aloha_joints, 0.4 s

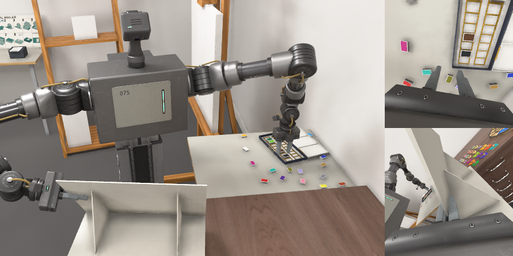R joints 83 82 -103 125 -11 31 -83, 418 -247 1065, 18 95 -27, 81 -30 -50, 3. L joints 124 48 117 119 33 -2 103, 154 626 877, 0 0 -100, 12 99 0, 38. Torso joints 755. Base. Camera 1306 -180 1798, -82 26 -51, 30 95 0
[2.162, 0.845, 2.036, 2.075, 0.584, -0.038, 1.798, 0.35, 1.448, 1.424, -1.793, 2.175, -0.187, 0.547, -1.457, 0.03, 0.755, 0.000, 0.000, 0.000]

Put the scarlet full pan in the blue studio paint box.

[2.107, 0.649, 2.221, 2.276, 0.528, -0.185, 1.700, 0.35, 1.442, 1.425, -1.794, 2.175, -0.169, 0.553, -1.457, 0.00, 0.754, 0.000, 0.000, 0.000]
